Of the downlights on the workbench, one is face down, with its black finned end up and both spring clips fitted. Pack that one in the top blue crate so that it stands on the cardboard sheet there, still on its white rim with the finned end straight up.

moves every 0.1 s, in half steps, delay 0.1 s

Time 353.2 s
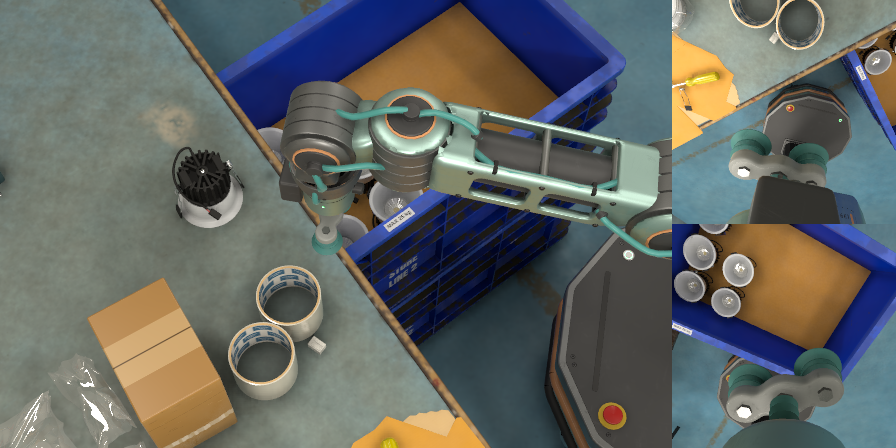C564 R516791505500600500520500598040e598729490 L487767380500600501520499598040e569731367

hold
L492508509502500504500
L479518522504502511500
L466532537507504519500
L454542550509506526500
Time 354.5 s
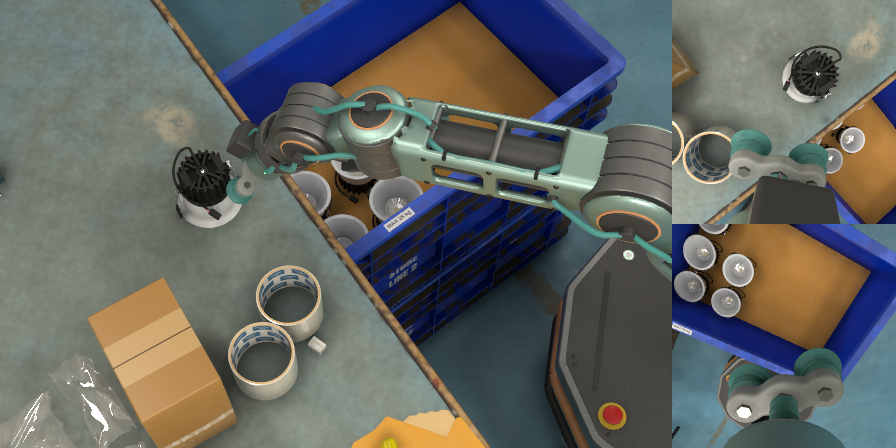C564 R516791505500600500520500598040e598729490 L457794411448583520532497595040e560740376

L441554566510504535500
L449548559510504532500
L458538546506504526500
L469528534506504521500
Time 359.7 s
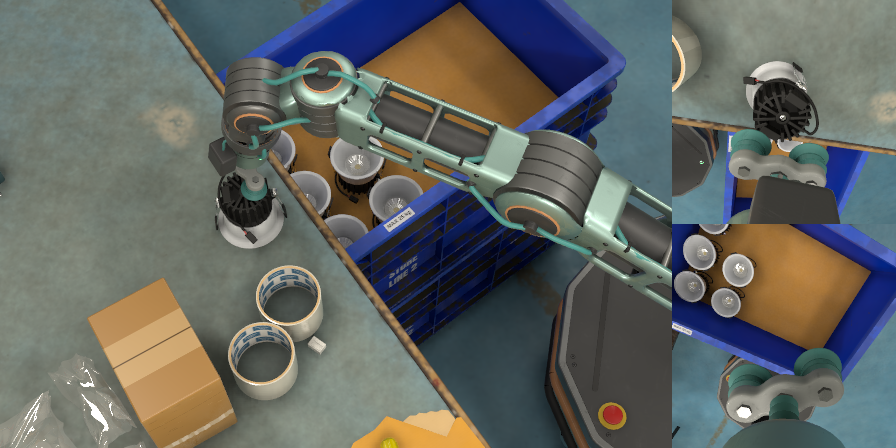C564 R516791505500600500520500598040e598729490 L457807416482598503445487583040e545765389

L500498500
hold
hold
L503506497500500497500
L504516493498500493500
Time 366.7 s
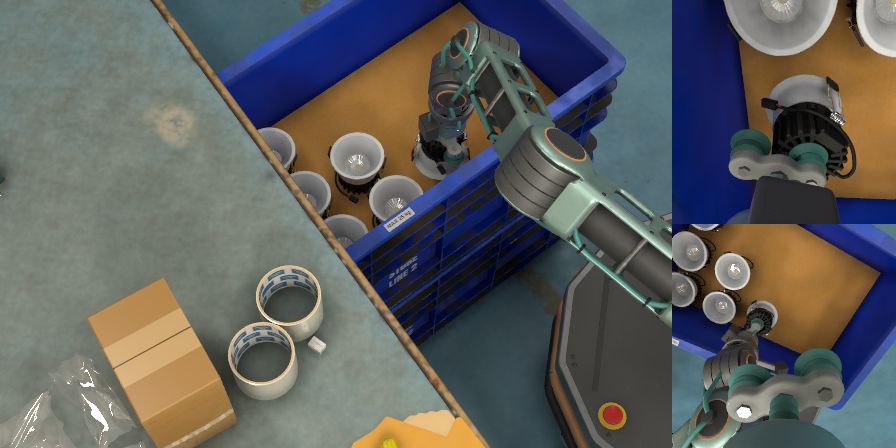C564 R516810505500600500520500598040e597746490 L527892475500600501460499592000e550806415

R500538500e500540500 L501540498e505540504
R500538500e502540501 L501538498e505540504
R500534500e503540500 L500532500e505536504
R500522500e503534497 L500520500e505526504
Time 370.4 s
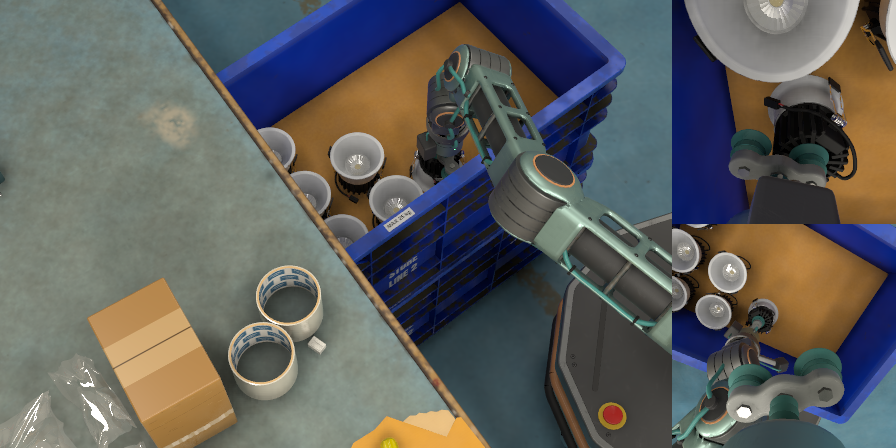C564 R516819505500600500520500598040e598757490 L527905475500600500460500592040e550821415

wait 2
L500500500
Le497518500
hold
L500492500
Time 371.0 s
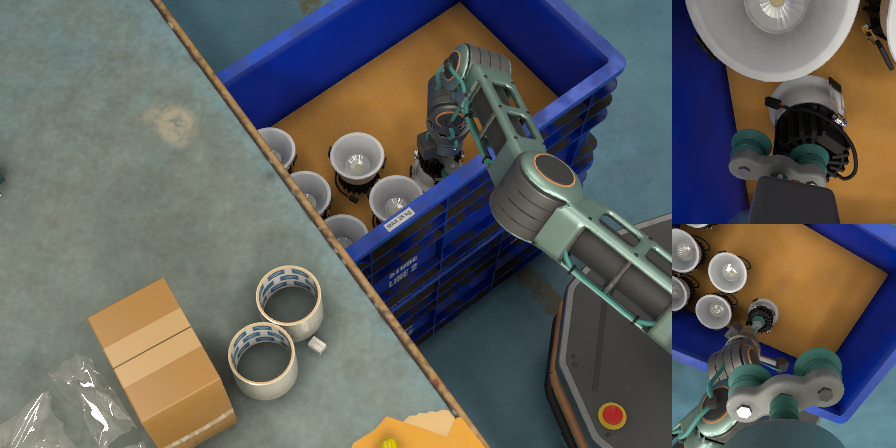C564 R516819505500600500520500598040e598756490 L527905475500600500460500592040e550824415

L501480498
L501466498
L501454498
L498438499e507452495
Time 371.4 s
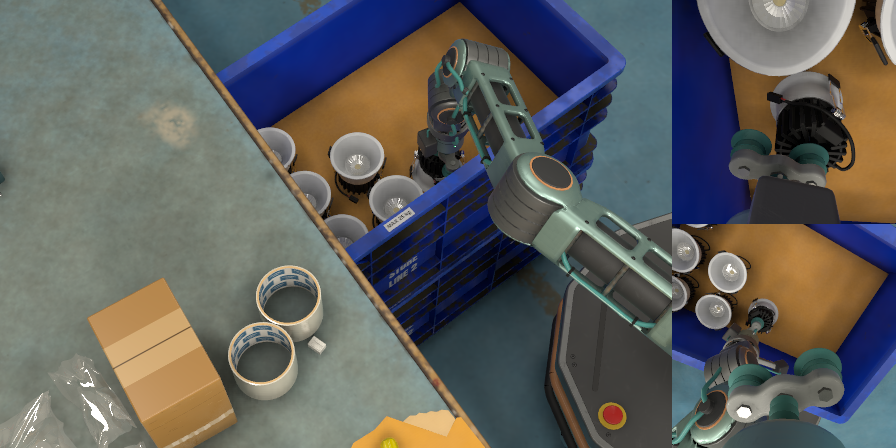C564 R516819505500600500520500598040e598756490 L527900475500600500460500592040e550819414

L497426497e512436495
L492420494e516430493
L488418490e518432492
L477420483
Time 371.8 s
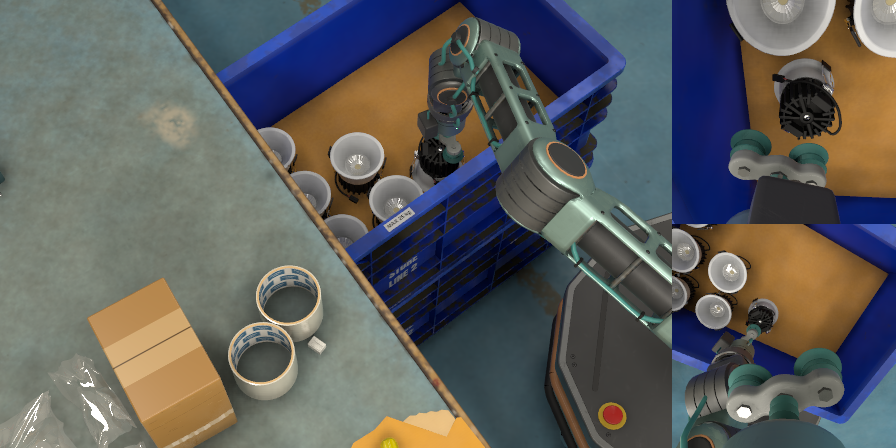C564 R516819505500600500520500598040e598756490 L526884474500600500460500592040e553805413

L470424480
L473436479
L476446482
L480460486e504494501
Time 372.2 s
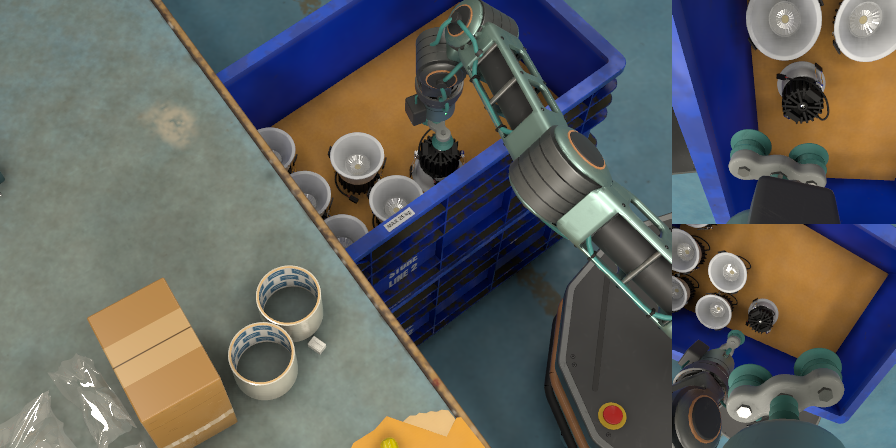C564 R516819505500600500520500598040e598756490 L520869470500600500460500592040e555797410

L485470490e502504504
L492486494e500504503
Le500502503
hold
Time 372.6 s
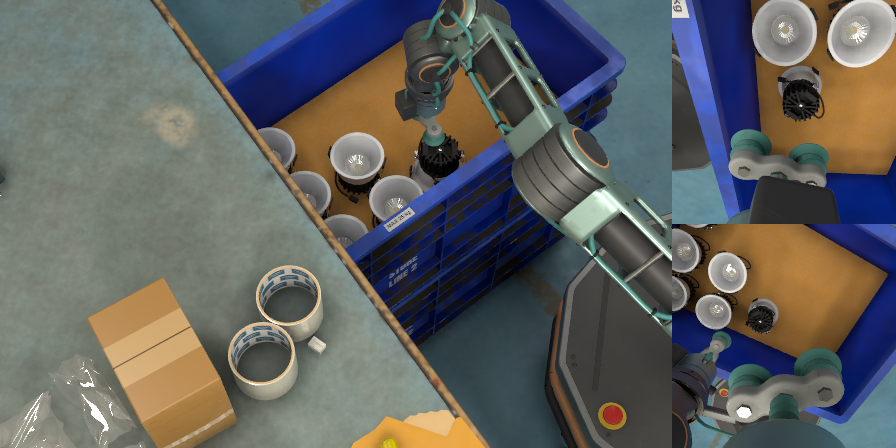C564 R516819505500600500520500598040e598756490 L518864468500600500460500592040e555797411

hold
hold
hold
hold
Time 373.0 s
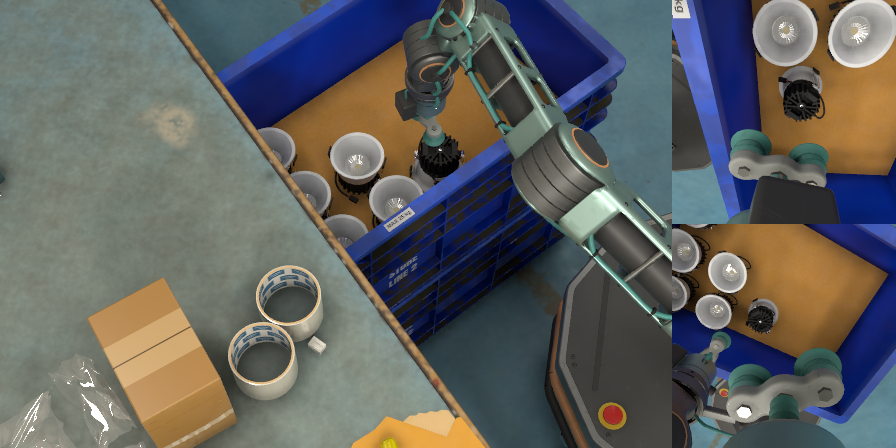C564 R516819505500600500520500598040e598756490 L518864468500600500460500592040e555798411

hold
hold
hold
hold
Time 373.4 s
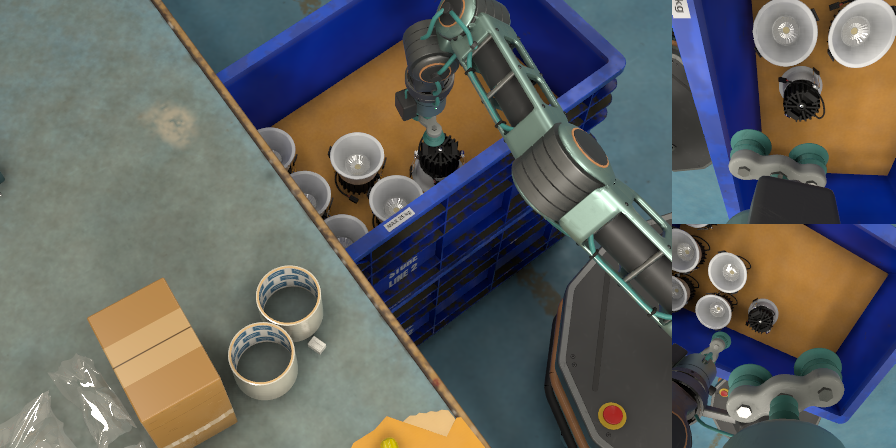C564 R516819505500600500520500598040e598756490 L518864468500600500460500592040e555798411

done
